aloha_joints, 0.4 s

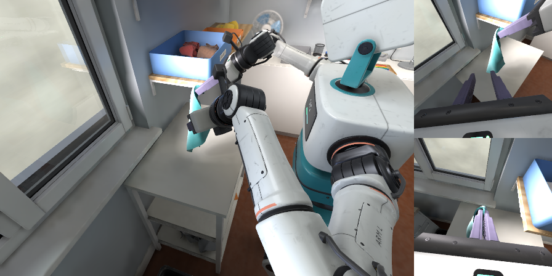R joints 103 26 -74 117 -120 99 80, 514 -47 1182, 76 8 -64, 9 -100 -1, 4. L joints 134 66 -105 130 -81 54 28, 448 135 1176, 56 -49 -67, -66 -75 -1, 44. Torso joints 376. Base. Camera 254 578 1545, 27 -70 -66, -94 -34 -2
[2.341, 1.160, -1.840, 2.273, -1.418, 0.946, 0.480, 0.34, 1.801, 0.446, -1.287, 2.049, -2.089, 1.725, 1.403, 0.03, 0.376, 0.000, 0.000, 0.000]

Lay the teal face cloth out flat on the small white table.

[2.312, 1.166, -1.849, 2.288, -1.445, 0.912, 0.476, 0.34, 1.802, 0.444, -1.287, 2.049, -2.089, 1.726, 1.405, 0.00, 0.376, 0.000, 0.000, 0.000]
